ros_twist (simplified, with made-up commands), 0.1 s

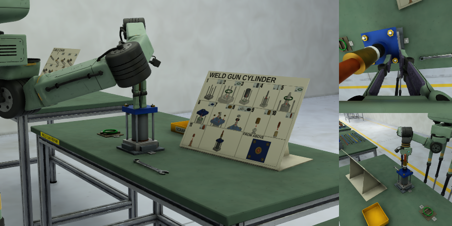R 637 28 175, 10 11 -99, -16 -98 -12, 19. Base. Camera -196 -1355 408, 56 81 -17, 82 -57 0

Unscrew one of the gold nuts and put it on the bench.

twist: {linear: {x: 0.000, y: -0.009, z: -0.003}, angular: {x: 0.23, y: 0.20, z: -2.08}}
gripper: {position: 0.019}
cmd_vel: {linear: {x: 0.000, y: 0.000}, angular: {z: 0.00}}
